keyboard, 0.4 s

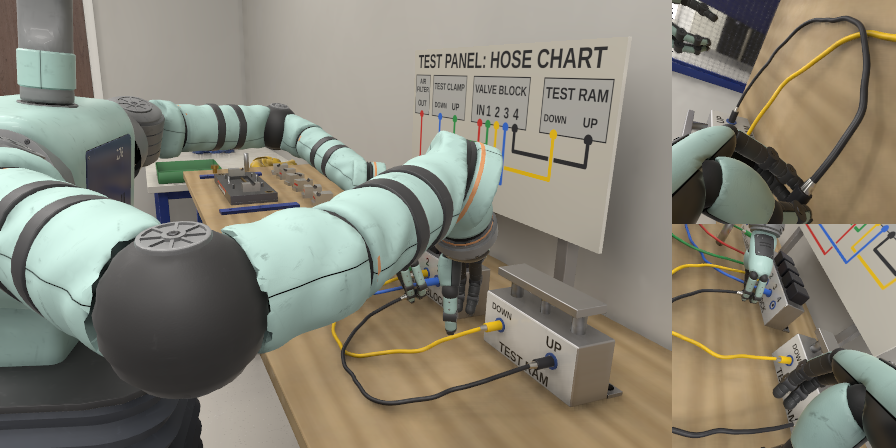R 141 273 579, 0 100 0, 46 0 89, 44, tips 13 11 104, 20 68 105, 5 67 105. L 127 361 847, 31 95 11, -33 0 94, 8, tips 12 -27 105, 20 -47 106, 5 -47 106. Base. Camera 411, 0 27 96, 100 0 0

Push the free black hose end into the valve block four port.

R> x1 L> d30 f6 w11 i1 e1 x8 thumb 0 -2 -1 index -1 2 -1 middle 0 1 0
